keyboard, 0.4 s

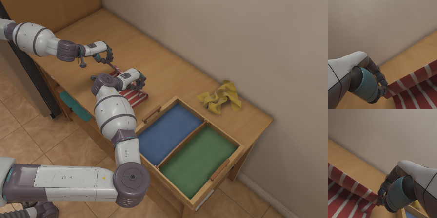R -144 995 864, 23 94 24, 67 -33 67, 0, tips 21 52 151, 28 70 154, 6 67 153. L -313 994 1049, 24 94 24, -67 34 -67, 0, tips 22 -52 151, 30 -69 154, 6 -67 152. Base. Camera 1114, -1 81 59, 100 1 0

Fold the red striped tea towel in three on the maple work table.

R> a11 f12 s10 i3 l3 L> a11 f13 s10 i3 l2
